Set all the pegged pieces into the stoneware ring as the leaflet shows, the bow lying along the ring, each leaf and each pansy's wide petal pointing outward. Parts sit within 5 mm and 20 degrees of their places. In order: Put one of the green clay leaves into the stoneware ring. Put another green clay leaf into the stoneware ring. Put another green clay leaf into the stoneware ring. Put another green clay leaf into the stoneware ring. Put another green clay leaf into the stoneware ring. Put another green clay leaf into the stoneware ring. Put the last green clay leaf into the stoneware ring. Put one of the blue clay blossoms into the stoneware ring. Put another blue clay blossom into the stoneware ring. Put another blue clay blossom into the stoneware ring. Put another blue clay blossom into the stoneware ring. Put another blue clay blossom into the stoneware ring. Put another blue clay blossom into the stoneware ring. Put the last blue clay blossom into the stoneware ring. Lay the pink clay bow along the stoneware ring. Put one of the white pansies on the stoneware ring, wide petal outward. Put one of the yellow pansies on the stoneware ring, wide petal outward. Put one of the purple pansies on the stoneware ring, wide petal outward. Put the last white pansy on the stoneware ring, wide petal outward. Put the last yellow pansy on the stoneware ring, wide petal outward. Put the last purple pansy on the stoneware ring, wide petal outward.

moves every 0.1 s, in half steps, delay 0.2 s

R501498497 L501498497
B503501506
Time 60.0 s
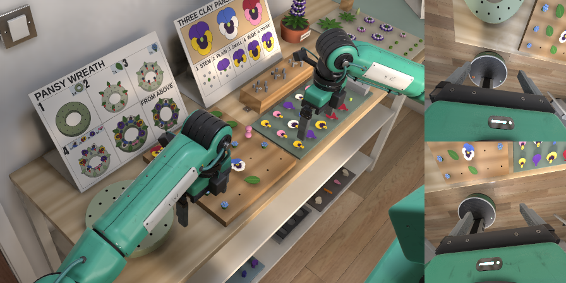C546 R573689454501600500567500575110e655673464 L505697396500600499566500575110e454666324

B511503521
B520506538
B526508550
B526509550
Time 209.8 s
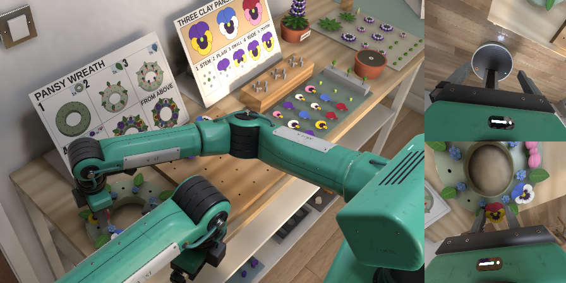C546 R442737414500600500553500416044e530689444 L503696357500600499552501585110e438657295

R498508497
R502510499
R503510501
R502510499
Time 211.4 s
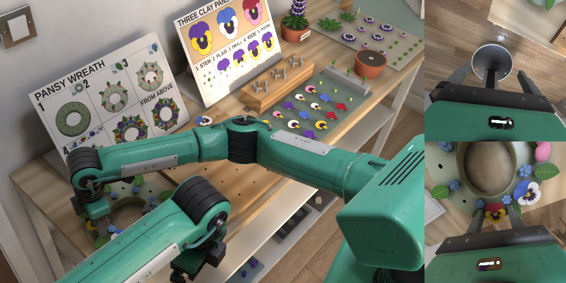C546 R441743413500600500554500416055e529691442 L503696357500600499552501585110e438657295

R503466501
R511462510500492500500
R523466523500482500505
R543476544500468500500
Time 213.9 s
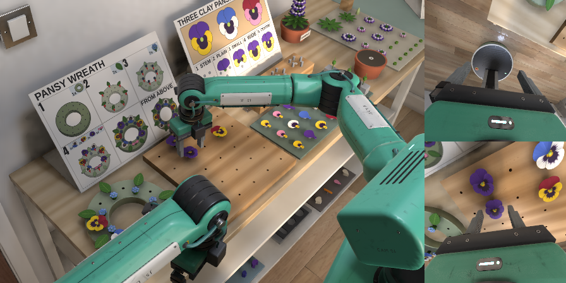C546 R497740476500600500582500557057e589681476 L504696357500600499552501585110e438657294

R501512497
R501506497500500500460
R501502497500500500460
R501498497500500500460
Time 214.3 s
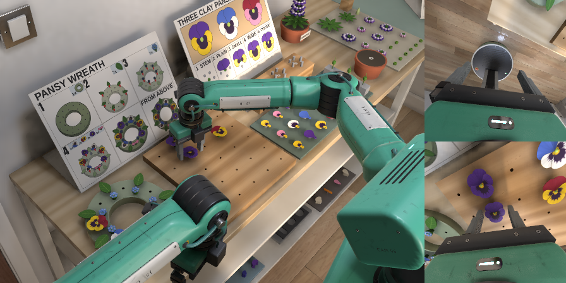C546 R496743476500600500583500556057e589682476 L504696357500600499552501585110e438657295

R501498497500500500490
R501498497500500500490
R501498497501500502490
hold
R501498497500500500500
hold
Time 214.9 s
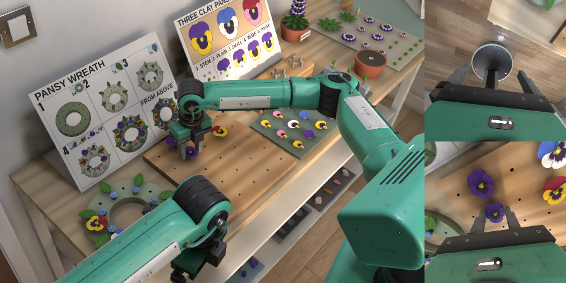C546 R496743476500600500583500556044e589682476 L504696357500600499552501585110e438657294

hold
hold
R501486497
R501474497
R501458497
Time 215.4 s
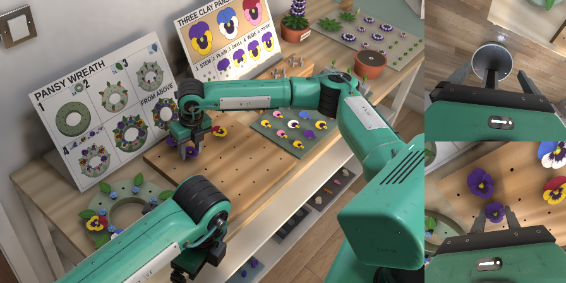C546 R496743476500600500583500556044e589682476 L504696357500600499552501585110e438657294

R498450497500502500500
R488450488500514500500
R478460479500530500500
R459470464500554500500
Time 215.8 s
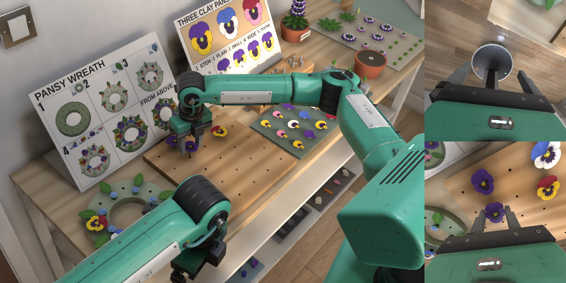C546 R496736476500600500583500556044e589680476 L504696357500600499552501585110e438657294

R444480450500574500500
R429490438500594500500
R421496431500606500500
R416498427500610500500
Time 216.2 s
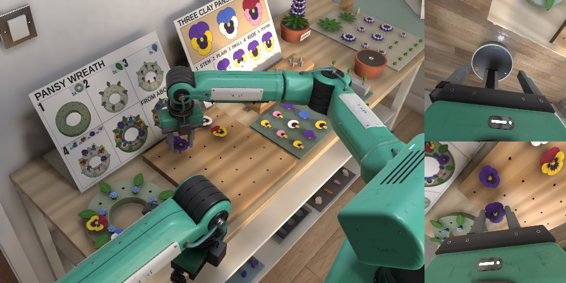C546 R488730470500600500597500522044e580679475 L504696357500600499552501585110e438657294

R415496425500614500500
R415496425501614502500
R415496425501614502500
R416498427501612502500
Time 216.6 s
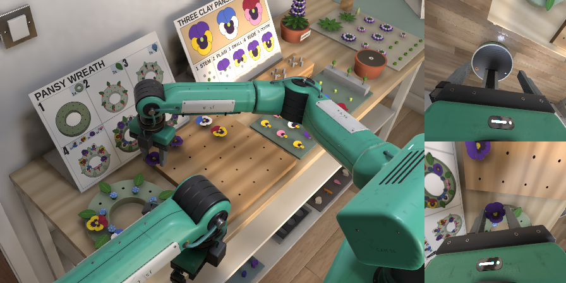C546 R471730455501600500584499446044e562682468 L504696357500600499552501585110e438657295

R420498430501610502500
R428502439501600502500
R439506446499584503500
R455516462499562503500
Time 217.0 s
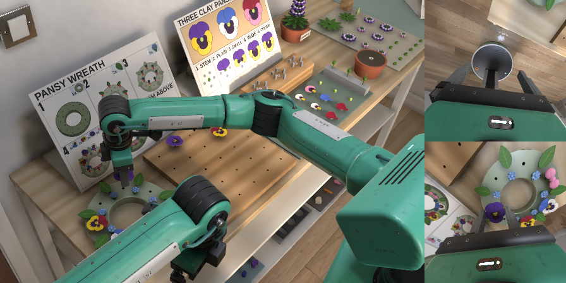C546 R453730440501600500518500402044e543684457 L503696357500600499552501585110e438656295

R473526474500540500500
R488528488500520500500
R497522495500508500500
R501512497
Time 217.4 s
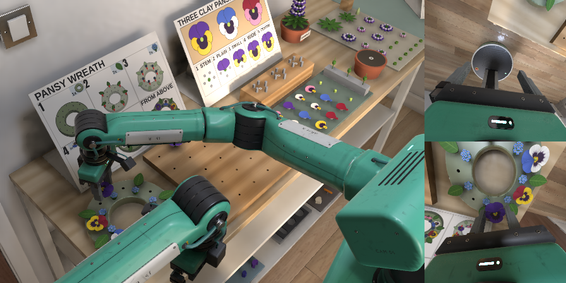C546 R442733432500600500471500404044e533686448 L503696357500600499552501585110e438656295

hold
R502498499501500502500
hold
hold
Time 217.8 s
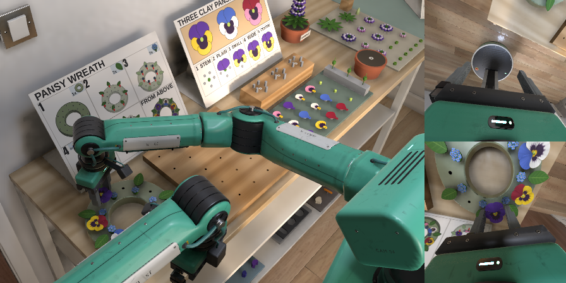C546 R441737431500600500467500405044e533688447 L503696357500600499552501585110e438656295

hold
hold
R499498498
R496500500
R492500502
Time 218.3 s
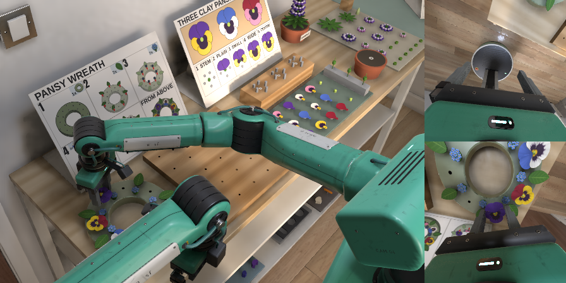C546 R441737431500600500467500405044e533688447 L503696357500600499552501585110e438657295

R490500503
R491500501
R496504500
R498508501
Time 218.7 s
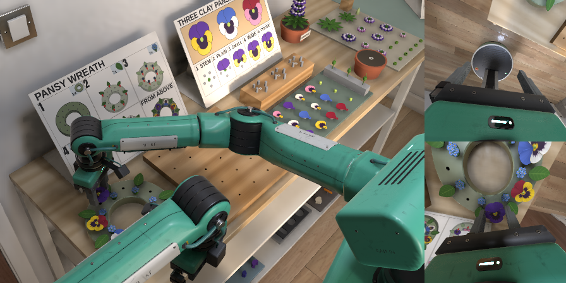C546 R439737432500600500467500405044e531687446 L503696357500600499552501585110e438657295

R500510500
R501510497
R501510497
R502512499
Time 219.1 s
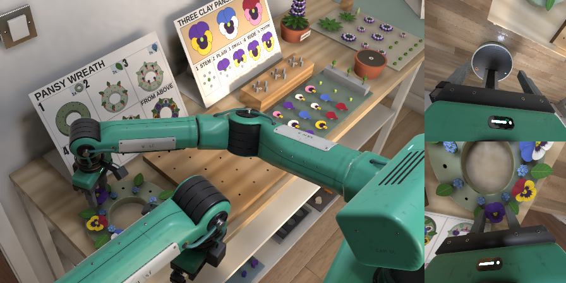C546 R439739432500600500467500405044e531688445 L504696357500600499552501585110e438657295

R502510499
R502510499
R500508500
R500504500
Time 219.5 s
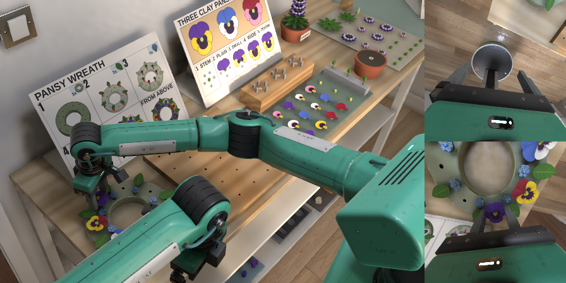C546 R439742432500600500467500405044e531689445 L503696357500600499552501585110e438657295

hold
hold
R502500499500500500515
R502500499500500500511
hold
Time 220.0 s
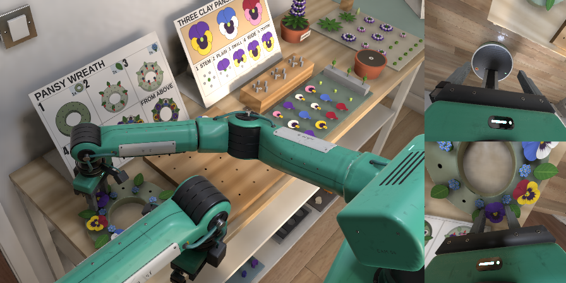C546 R439742432500600500467500405044e531689444 L504696357500600499552501585110e438657295

R502498499
R502494499
R502480499
R503466501
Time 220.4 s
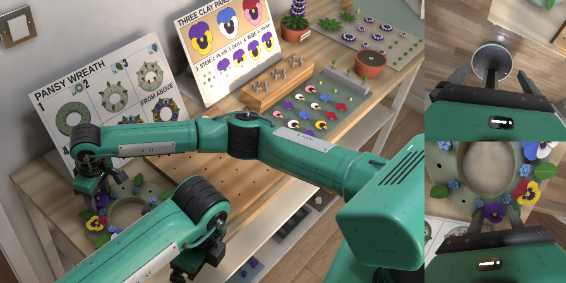C546 R439743432500600500467500405055e531689444 L503696357500600499552501585110e438657295

R512462512
R523466523500500500505
R540476543500498500500e536502532
R556486562500496500497
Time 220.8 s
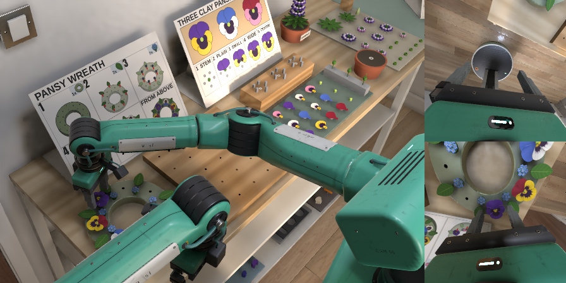C546 R439738433500600500467500405055e531687446 L503696357500600499552501585110e438656295

R570496577500496500500
R576498587500496500500
R581498591500496500500
R580498589500494500500
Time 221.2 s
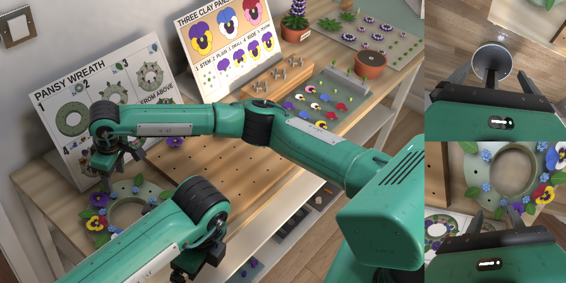C546 R450734445500600500469500405057e542687455 L503696357500600499552501585110e438657295

R581500591
R581500591499496498500
R580498589499494498500
R581496591500494500500
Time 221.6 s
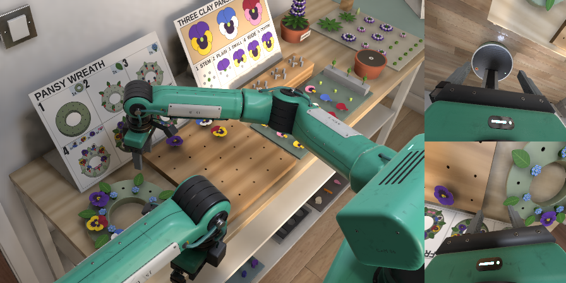C546 R467735464499600500473500404057e560687466 L504696357500600499552501585110e438657295

R580496589500496500500
R580498589500496500500
R580502589502496499500
R579506588502496499500
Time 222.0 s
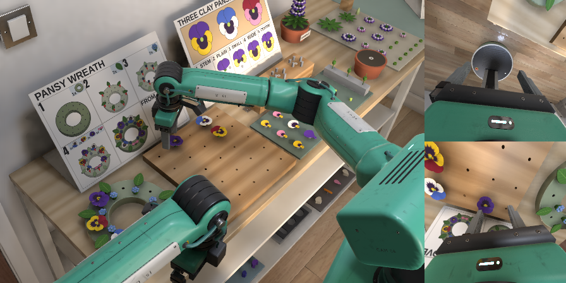C546 R484734484500600500476500403057e576685472 L504696357500600499552501585110e438657295

R571510578500496500500
R558514565500496500500
R542514547
R527510528
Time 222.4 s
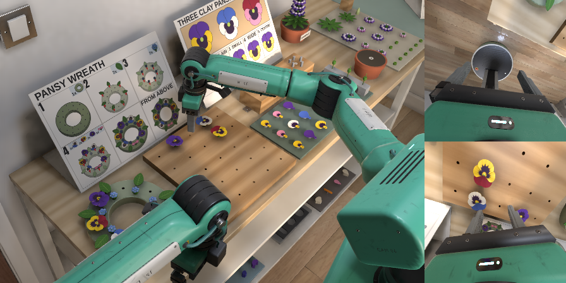C546 R500736503500600500479500402057e589683475 L504696357500600499552501585110e438657294

R512504512
hold
R502498499
R501496497500498500500
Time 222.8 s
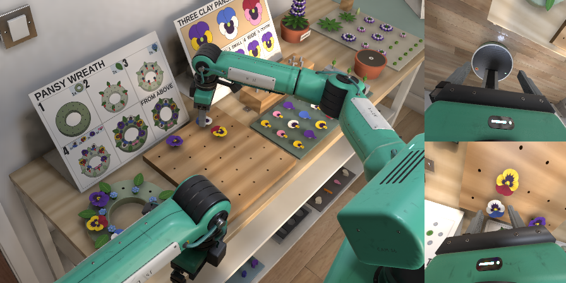C546 R506739510500600500480500402057e593683476 L504696357500600499552501585110e438657294

hold
R501496497
R501498497
R501504495500502500500
R500510493
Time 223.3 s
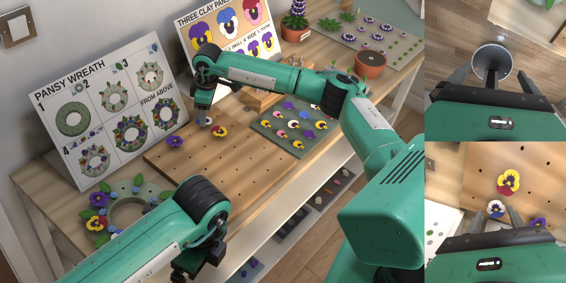C546 R506739510500600500481500402057e593683476 L504696357500600499552501585110e438657294

R501514495
R502514496
R501512497
R501508497503502501460
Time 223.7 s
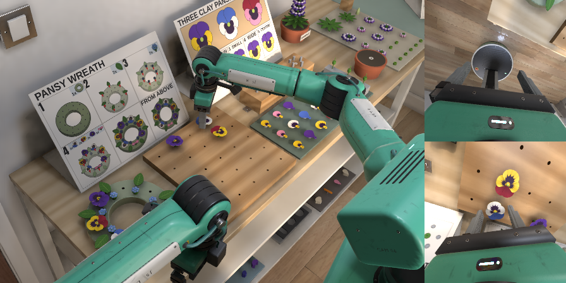C546 R506741510500600499481500402057e593684475 L504696357500600499552501585110e438657294

R501502497501502502460
R501498497500500500460
R501496497500500500490
R501496497500500500490
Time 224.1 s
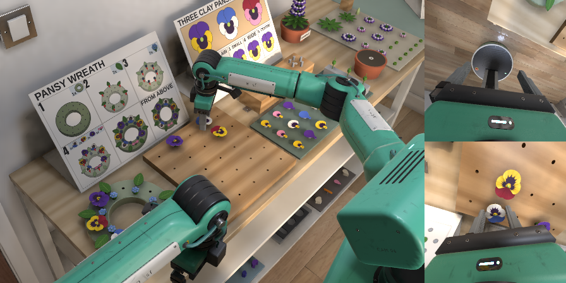C546 R506743510500600500480500402045e593685475 L504696357500600499552501585110e438657294

R501496497500500500490
hold
hold
R501498497
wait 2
R501486497
R501472497
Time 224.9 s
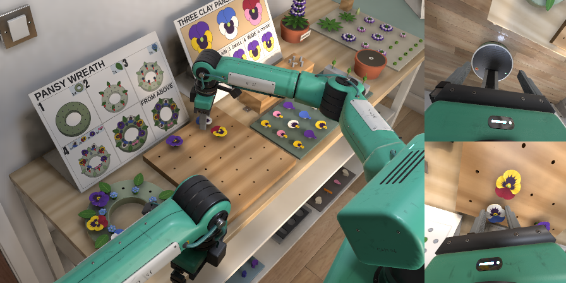C546 R506743510500600500480500402044e593685475 L504696357500600499552501585110e438657294

R501456497
R499450494500498500500
R491450485500488500500
R479458473500474500500
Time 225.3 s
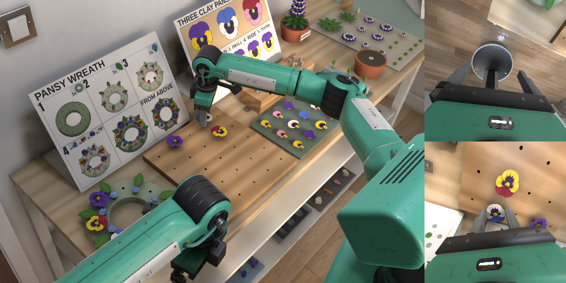C546 R506739509500600500480500402044e593683476 L504696357500600499552501585110e438657294

R459470452500456500500
R442482432502438499500
R427492415502420499500
R418494407500410500500
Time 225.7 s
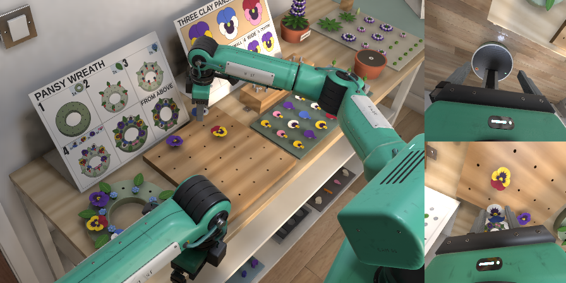C546 R502730504500600500498500400044e590681476 L504696357500600499552501585110e438657294

R415496402500408500500
R416496401500406500500
R416496401501406502500
R415498402501406502500
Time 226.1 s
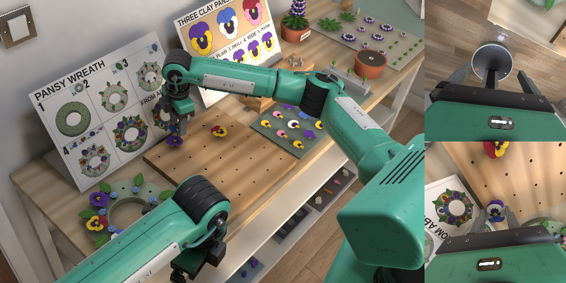C546 R485730486500600500557500418044e576681473 L503696357500600499552501585110e438657294

R414498400500404500500
R415498402500406500500
R425500412500418500500
R436506426501430502500
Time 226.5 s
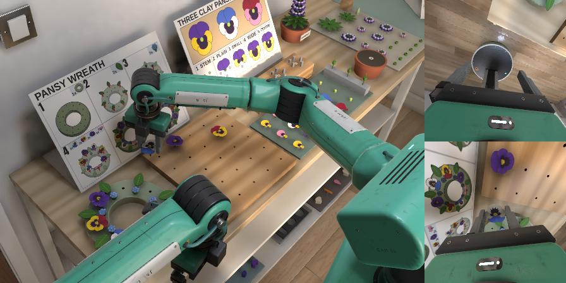C546 R467730465500600500597500474044e559681467 L504696357500600499552501585110e438657295

R456516447501448502500
R473526467500468500500
R487526482498484501500
R495522491498492501500
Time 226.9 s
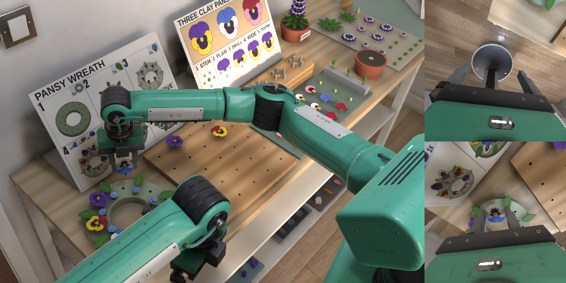C546 R453732450500600500597500525044e545681459 L503696357500600499552501585110e438656295

R501512497
hold
hold
hold
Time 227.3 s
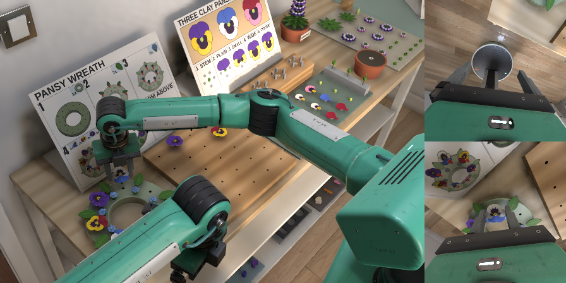C546 R451737448500600499594500533044e543683458 L503696357500600499552501585110e438657295

R502498496
R502500492
R504500488502500499500
R506500487
R505502490
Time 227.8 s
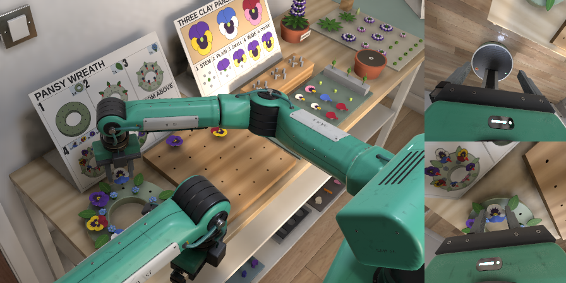C546 R451737447500600500594500533044e544683458 L503696357500600499552501585110e438657295

R503506493
R501510497
R502510499
R502510499
